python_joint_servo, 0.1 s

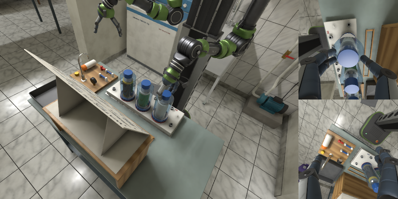R joints 36 -19 134 -11 -76 -165, 319 -420 304, 0 0 -100, -61 79 0, 126, tips 0 -75 145, 12 74 146, -12 74 146. L joints -22 -11 116 -9 -65 -166, 433 96 234, 0 0 -100, 99 -15 0, 60, tips 0 39 145, 12 -38 147, -12 -37 146. Torso joints 844. Base. Camera 907 275 750, -57 -32 -76, -60 79 12
right.servo_j([0.631, -0.327, 2.333, -0.185, -1.333, -2.882])
right.gripper.move(0.126)
right.move_thumb(0.000, -0.075, 0.145)
right.move_index(0.012, 0.074, 0.146)
right.move_middle(-0.012, 0.074, 0.146)
left.servo_j([-0.382, -0.200, 2.016, -0.160, -1.132, -2.896])
left.gripper.move(0.060)
left.move_thumb(0.000, 0.039, 0.145)
left.move_index(0.012, -0.038, 0.147)
left.move_middle(-0.012, -0.037, 0.146)
torso.move(0.844)
base.move(0.000, 0.000, 0.000)

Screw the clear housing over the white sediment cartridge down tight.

left.servo_j([-0.387, -0.198, 2.013, -0.187, -1.139, -2.854])
left.gripper.move(0.061)
left.move_thumb(0.000, 0.040, 0.145)
left.move_index(0.012, -0.039, 0.147)
left.move_middle(-0.012, -0.038, 0.146)
